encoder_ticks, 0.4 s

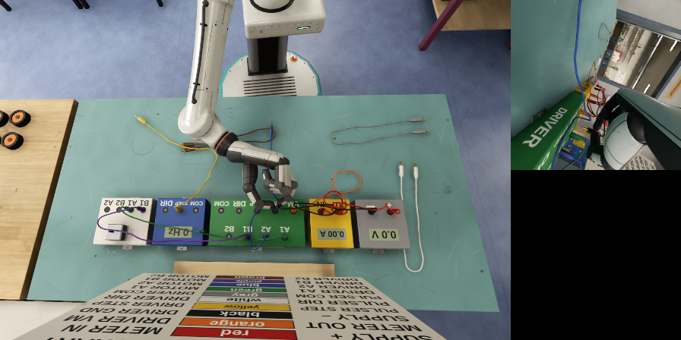R joints 22 49 79 -66 -78 -3, 867 -64 110, 94 17 -30, -17 98 1, 0, tips 24 53 155, 26 79 158, 9 64 89, -14 61 79, -31 60 72. Torso joints 495. Base. Camera 983 -98 774, -32 -2 -95, 7 100 -5
2296,2611,2948,1295,1156,2010,0,24,53,155,26,79,158,9,64,89,-14,61,79,-31,60,72,495,0,0,2048

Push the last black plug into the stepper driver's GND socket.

2299,2637,2947,1349,1126,1961,0,26,62,150,28,69,153,9,64,89,-14,61,79,-31,60,73,495,0,0,2048
